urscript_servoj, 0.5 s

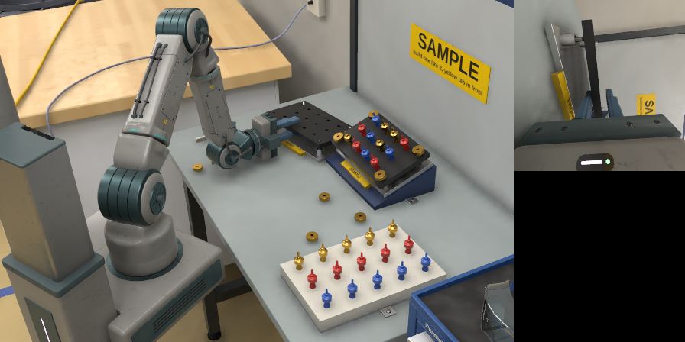R joints -18 48 -7 128 30 -81 -87, 635 3 855, 95 -30 -5, 4 -2 100, 24. Torso joints 435. Base. Camera -667 -939 1782, 64 53 -55, 60 -80 -7
servoj([-0.3070, 0.8385, -0.1249, 2.2376, 0.5310, -1.4159, -1.5206])
rq_move(199)
set_torso([0.435])
set_base([0.000, 0.000, 0.0000])

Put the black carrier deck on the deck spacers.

servoj([-0.2828, 0.7712, -0.1189, 2.2590, 0.5079, -1.2440, -1.5483])
rq_move(212)
set_base([0.000, 0.000, -0.0002])
